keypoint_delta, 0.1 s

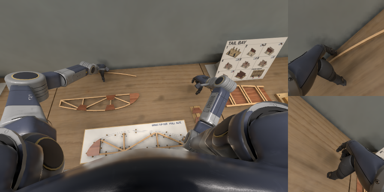R 350 624 384, 0 100 0, -10 0 99, 52, tips 15 1 125, 15 93 125, 6 43 74, -10 40 66, -21 39 60. L -315 691 543, 0 100 0, -3 0 -100, 93, tips 15 8 124, 24 -98 127, 7 -102 126, -10 -40 66, -21 -39 59. Base. Head -6 63. Camera 718, 0 89 45, 100 0 0

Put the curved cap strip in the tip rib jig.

R500500500500500495499500504t500500500i500500500m500500500r500500500l500500500 L500505500500501496500501505t500499500i500496499m500500500r500500500l500500500 B500500500
